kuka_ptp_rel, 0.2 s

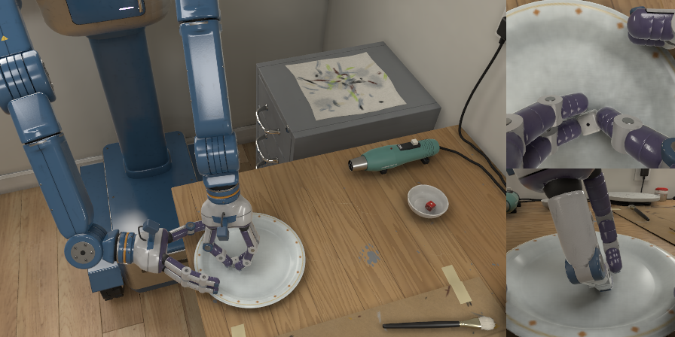R joints 81 -10 43 104 -67 -59, 668 97 32, 26 95 -15, 97 -25 8, 126, tips 0 -75 146, 12 74 147, -12 74 147. L joints 112 -12 73 0 -19 81, 691 135 23, 33 1 -94, -33 -94 -12, 7, tips 0 13 144, 12 -10 145, -12 -14 146. Torso joints 680. Camera 1182 30 823, -65 19 -73, 28 96 0

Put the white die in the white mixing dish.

L: GRIP(0.0)
L: SET_thumb({thumb_x 0.0, thumb_y -1.0, thumb_z -0.2})
L: SET_index({index_x 0.0, index_y 1.1, index_z -0.3})
L: SET_middle({middle_x 0.0, middle_y 1.3, middle_z -0.4})
